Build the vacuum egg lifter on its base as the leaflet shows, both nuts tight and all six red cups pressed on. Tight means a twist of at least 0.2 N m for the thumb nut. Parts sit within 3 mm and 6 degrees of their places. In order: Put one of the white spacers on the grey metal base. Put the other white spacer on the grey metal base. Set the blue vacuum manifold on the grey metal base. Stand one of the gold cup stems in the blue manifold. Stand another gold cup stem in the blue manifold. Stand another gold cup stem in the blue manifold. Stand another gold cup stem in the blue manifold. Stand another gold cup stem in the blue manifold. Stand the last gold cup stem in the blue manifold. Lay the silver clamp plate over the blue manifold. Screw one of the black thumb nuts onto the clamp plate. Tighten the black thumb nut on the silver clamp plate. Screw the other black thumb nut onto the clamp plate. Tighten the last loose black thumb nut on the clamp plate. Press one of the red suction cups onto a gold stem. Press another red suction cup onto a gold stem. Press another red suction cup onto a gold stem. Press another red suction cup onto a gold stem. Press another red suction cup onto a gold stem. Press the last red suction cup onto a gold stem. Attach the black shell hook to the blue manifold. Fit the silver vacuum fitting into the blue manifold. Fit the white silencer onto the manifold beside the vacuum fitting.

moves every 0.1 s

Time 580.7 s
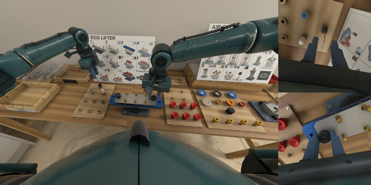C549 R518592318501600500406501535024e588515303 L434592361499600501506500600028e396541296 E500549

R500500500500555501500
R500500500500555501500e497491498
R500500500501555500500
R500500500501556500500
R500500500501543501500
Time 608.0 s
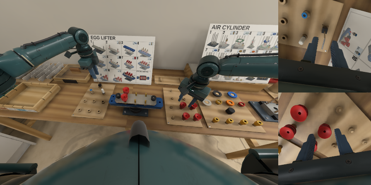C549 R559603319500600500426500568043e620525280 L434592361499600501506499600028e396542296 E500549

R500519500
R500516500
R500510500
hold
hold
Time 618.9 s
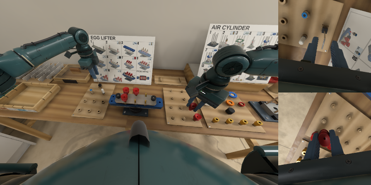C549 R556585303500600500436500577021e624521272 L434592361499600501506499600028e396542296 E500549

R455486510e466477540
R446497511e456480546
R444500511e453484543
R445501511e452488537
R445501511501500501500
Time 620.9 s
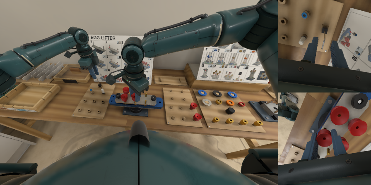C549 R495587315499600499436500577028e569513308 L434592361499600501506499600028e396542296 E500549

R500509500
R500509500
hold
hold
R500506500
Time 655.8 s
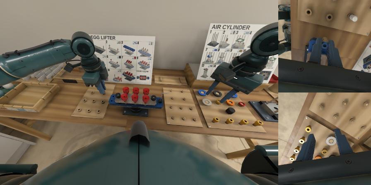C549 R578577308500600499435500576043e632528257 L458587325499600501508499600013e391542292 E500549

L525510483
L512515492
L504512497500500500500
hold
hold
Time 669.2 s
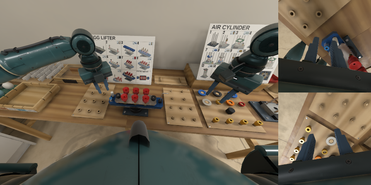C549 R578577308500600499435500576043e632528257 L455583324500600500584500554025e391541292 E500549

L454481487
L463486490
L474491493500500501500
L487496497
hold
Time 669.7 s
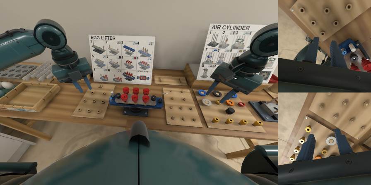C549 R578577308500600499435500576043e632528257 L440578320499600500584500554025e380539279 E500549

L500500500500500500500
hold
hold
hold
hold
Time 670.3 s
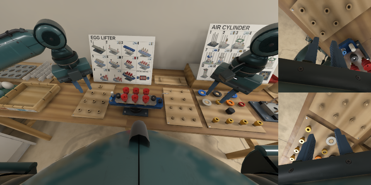C549 R578577308500600499435500576043e632528257 L440578320499600500584500554025e380539279 E500549

done
